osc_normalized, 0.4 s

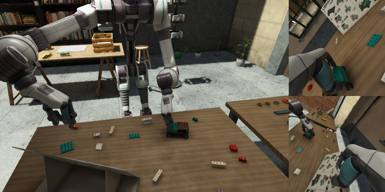R 764 -428 319, 0 0 -100, 52 86 0, 26, tips 22 26 153, 22 90 155, 9 54 92. L 608 79 73, 9 24 -97, -94 35 0, 37, tips 20 -19 153, 21 -96 154, 9 -56 79. Base. Camera 1313 -268 723, -83 23 -52, 27 96 -1

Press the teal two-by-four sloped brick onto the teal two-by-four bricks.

[0.000, 0.000, 0.000, 0.000, 0.000, 0.000, 0.57, 0.000, 0.000, 0.000, 0.000, 0.000, 0.000, 0.000, 0.000, 0.000, -0.002, 0.000, -0.018, 0.000, 0.000, 0.000, 0.64, 0.000, 0.000, 0.000, 0.000, 0.000, 0.000, 0.000, 0.000, 0.000, 0.000, 0.000, 0.000]
